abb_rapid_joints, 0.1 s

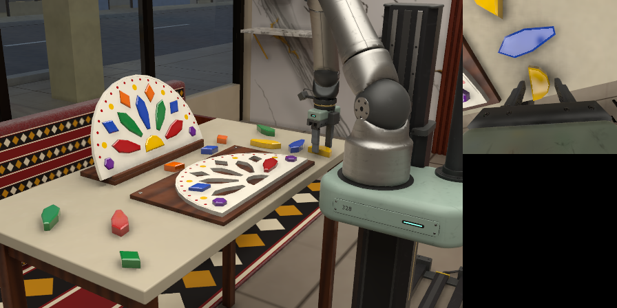R joints 122 38 -24 116 29 31 -66, -318 -279 25, 0 0 -100, -98 18 0, 60. Torso joints 490. Base. Camera 1150 330 527, -80 -51 -32, -54 84 1
MoveAbsJ [122.1,38.1,-24.2,116.4,29.0,31.4,-66.4], vmax, fine, tool0;
g_MoveTo 60.3;
Set_torso [490.0];
Set_base [0.0,0.0,0.0];

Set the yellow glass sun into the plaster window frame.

g_MoveTo 31.3;
Set_base [-0.2,0.0,0.0];
